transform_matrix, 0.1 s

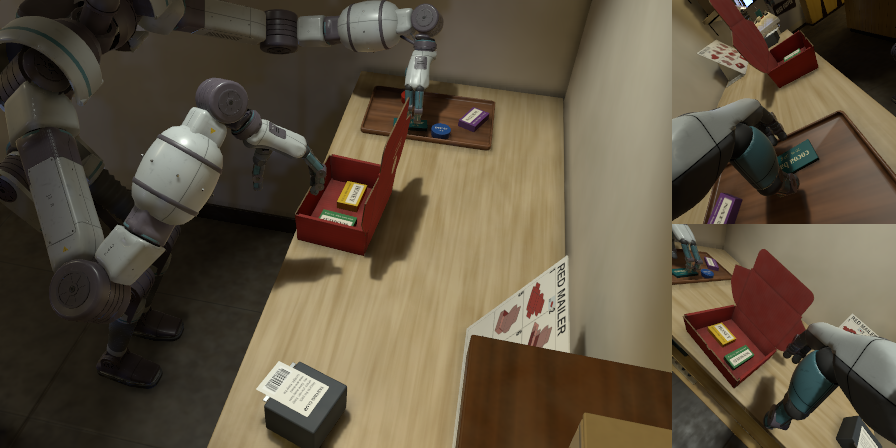R 618 -200 1030, 0 0 -100, 97 25 0, 101, tips 22 -2 154, 30 118 155, 6 119 155. L 815 417 861, 0 0 -100, -13 99 0, 66, tips 21 -15 153, 30 -101 155, 6 -102 155. Base. Camera 969 -1324 1979, -15 72 -67, 97 23 2
right matrix: -0.254 0.967 0.004 0.618 0.967 0.254 0.002 -0.200 0.001 0.004 -1.000 1.030; gripper: 0.101; thumb: 0.022 -0.002 0.154; index: 0.030 0.118 0.155; middle: 0.006 0.119 0.155
left matrix: -0.991 -0.131 -0.002 0.815 -0.131 0.991 -0.001 0.417 0.003 -0.001 -1.000 0.861; gripper: 0.066; thumb: 0.021 -0.015 0.153; index: 0.030 -0.101 0.155; middle: 0.006 -0.102 0.155
base: 0.000 0.000 0.000

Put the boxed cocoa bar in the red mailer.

right matrix: -0.254 0.967 0.004 0.618 0.967 0.254 0.002 -0.201 0.001 0.004 -1.000 1.030; index: 0.030 0.119 0.155
left matrix: -0.991 -0.131 -0.001 0.814 -0.131 0.991 0.001 0.418 0.001 0.001 -1.000 0.833; thumb: 0.022 -0.015 0.153; index: 0.030 -0.102 0.155; middle: 0.006 -0.101 0.155
